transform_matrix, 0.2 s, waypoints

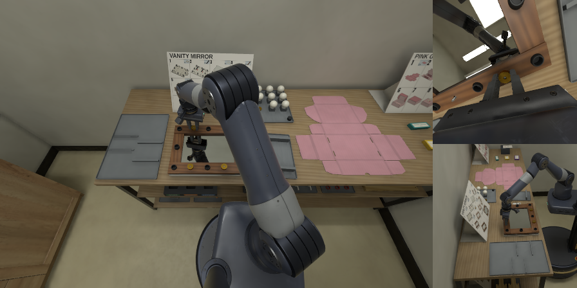R 485 377 859, 0 0 -100, -2 100 0, 25. Base. Camera 8 169 1515, 52 10 -85, 20 -98 0
matrix: -1.000 -0.019 -0.001 0.485 -0.019 1.000 0.003 0.377 0.001 0.003 -1.000 0.859; gripper: 0.025
base: 0.000 0.000 0.000

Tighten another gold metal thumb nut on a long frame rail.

matrix: -0.881 0.473 0.000 0.487 0.473 0.881 0.003 0.377 0.001 0.002 -1.000 0.859; gripper: 0.015
base: 0.000 -0.001 0.000
